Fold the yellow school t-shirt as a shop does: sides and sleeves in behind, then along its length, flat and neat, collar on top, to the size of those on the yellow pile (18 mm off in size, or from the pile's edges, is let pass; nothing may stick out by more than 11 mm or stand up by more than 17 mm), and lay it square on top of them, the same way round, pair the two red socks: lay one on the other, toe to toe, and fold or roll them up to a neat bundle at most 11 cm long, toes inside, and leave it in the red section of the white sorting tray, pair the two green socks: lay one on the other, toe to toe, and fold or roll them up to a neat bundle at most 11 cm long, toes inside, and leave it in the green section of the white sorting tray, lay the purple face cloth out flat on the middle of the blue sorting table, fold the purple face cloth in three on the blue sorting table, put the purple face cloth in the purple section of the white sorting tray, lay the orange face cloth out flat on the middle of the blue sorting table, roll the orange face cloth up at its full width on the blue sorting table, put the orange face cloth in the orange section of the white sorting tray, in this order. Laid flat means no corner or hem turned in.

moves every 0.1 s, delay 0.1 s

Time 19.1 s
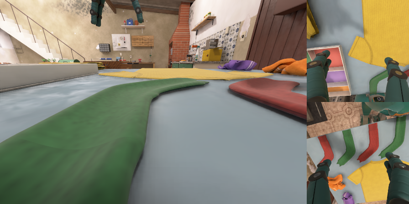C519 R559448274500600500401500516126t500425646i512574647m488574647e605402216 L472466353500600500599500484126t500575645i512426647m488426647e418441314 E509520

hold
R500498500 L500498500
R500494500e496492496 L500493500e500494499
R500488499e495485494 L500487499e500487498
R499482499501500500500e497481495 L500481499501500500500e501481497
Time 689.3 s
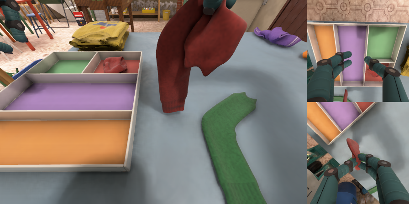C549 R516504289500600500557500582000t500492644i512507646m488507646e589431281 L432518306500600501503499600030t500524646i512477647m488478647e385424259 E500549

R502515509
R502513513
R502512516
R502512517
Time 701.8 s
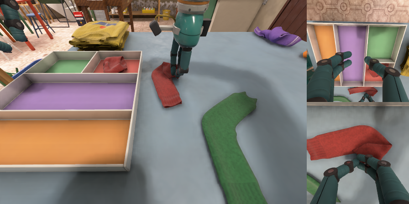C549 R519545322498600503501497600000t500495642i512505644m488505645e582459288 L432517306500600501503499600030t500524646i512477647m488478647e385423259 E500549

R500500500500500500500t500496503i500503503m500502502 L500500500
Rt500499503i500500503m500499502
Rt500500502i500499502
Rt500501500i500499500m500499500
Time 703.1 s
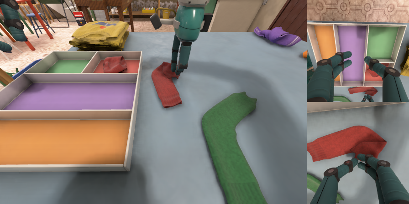C549 R518544323499600503505497600006t500487645i512511646m488511646e580459289 L432517306500600501503499600030t500524646i512477647m488478647e385423259 E500549

R498499501t500493500i500508500m500508500
R498499501501501499500t500489500i500512500m500511500
R498500501
R500502500
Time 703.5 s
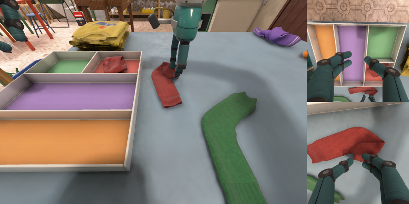C549 R518544324500600505507495600027t500477646i512521647m488521647e579458289 L432517306500600501503499600030t500524646i512477647m488478647e385423259 E500549

R501504501
R501504501
R500504501
R499504500
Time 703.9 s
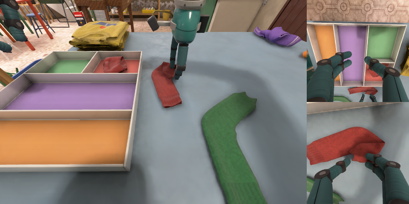C549 R518545324501600505507495600035t500473646i512526647m488525647e579459289 L432517306500600501503499600030t500524646i512477647m488478647e385423259 E500549

R499503500
hold
hold
hold
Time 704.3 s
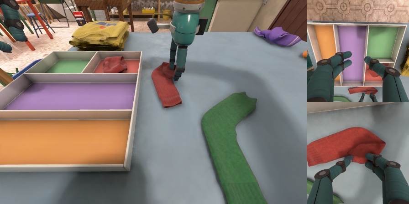C549 R518546324501600505507495600035t500473646i512526647m488525647e579460289 L432517306500600501503499600030t500524646i512477647m488478647e385423259 E500549

R500501500
R500502500
R500503500
R500503500
R500503500
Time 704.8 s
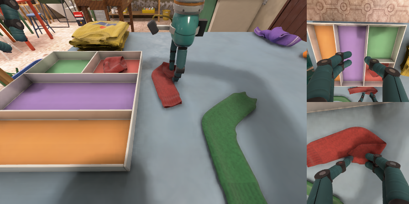C549 R518547324501600505507495600035t500473646i512526647m488525647e578460289 L432517306500600501503499600030t500524646i512477647m488478647e385423259 E500549

hold
R500502500
R500503499
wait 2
Rt500501500i500499500m500498500
R500502501499500500500t500502500i500498500m500497499
R500502502498501500500t500506498i500496499m500495498
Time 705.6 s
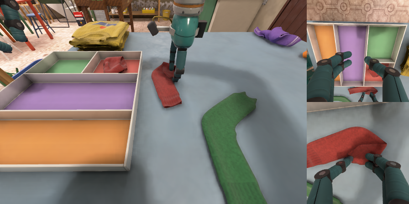C549 R517548324500600505507495600034t500474645i512526646m488524647e578461289 L432518306500600501503499600030t500524646i512477647m488478647e385423260 E500549

R500502502497501500500t500508498i500494499m500494498
R500502502497500500500t500508498i500494499m500494499
R500502502i500495499m500495499
R501502502499500500500t500504499i500495499m500496499
